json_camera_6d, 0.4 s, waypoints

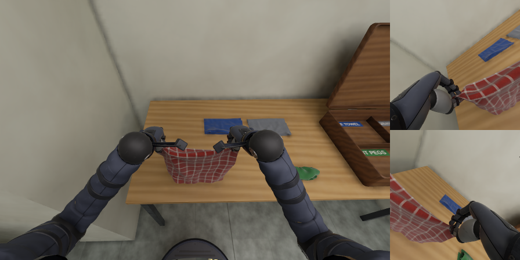R 138 63 583, -1 58 82, -8 -82 57, 0, tips 16 43 123, 23 55 125, 6 54 124, -10 43 56, -22 42 51. L -125 66 581, 0 57 82, 4 82 -57, 0, tips 14 -40 123, 23 -55 125, 7 -54 124, -11 -43 56, -22 -42 51. Base. Head 0 50. Camera 810, 0 -64 -77
{"right": {"position": [0.138, 0.063, 0.583], "rotation": [-0.997, 0.059, -0.048, -0.076, -0.816, 0.573], "gripper": 0.000, "thumb": [0.016, 0.043, 0.123], "index": [0.023, 0.055, 0.125], "middle": [0.006, 0.054, 0.124], "ring": [-0.010, 0.043, 0.056], "little": [-0.022, 0.042, 0.051]}, "left": {"position": [-0.125, 0.066, 0.581], "rotation": [0.999, -0.034, 0.029, 0.045, 0.818, -0.574], "gripper": 0.000, "thumb": [0.014, -0.040, 0.123], "index": [0.023, -0.055, 0.125], "middle": [0.007, -0.054, 0.124], "ring": [-0.011, -0.043, 0.056], "little": [-0.022, -0.042, 0.051]}, "base": [0.000, 0.000, 0.000], "head": [0.000, 0.872]}

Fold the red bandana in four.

{"right": {"position": [0.101, 0.070, 0.584], "rotation": [-0.997, 0.066, -0.050, -0.083, -0.817, 0.571], "gripper": 0.000, "thumb": [0.016, 0.049, 0.120], "index": [0.023, 0.051, 0.123], "middle": [0.006, 0.051, 0.122], "ring": [-0.011, 0.043, 0.056], "little": [-0.021, 0.041, 0.051]}, "left": {"position": [-0.162, 0.073, 0.581], "rotation": [0.999, -0.041, 0.029, 0.050, 0.816, -0.575], "gripper": 0.000, "thumb": [0.016, -0.047, 0.121], "index": [0.022, -0.049, 0.123], "middle": [0.006, -0.050, 0.122], "ring": [-0.011, -0.043, 0.055], "little": [-0.022, -0.042, 0.051]}, "base": [0.000, 0.000, 0.000], "head": [0.000, 0.875]}
